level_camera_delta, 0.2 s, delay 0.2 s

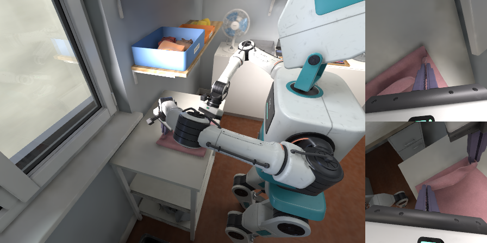R 74 669 639, -35 82 -44, -52 22 83, 3. L -113 687 698, -14 93 33, -69 -33 64, 5. Base. Camera 1545, -2 66 75, 100 2 0

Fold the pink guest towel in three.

R490489470505503501498 L489493471495530511499 B500500500
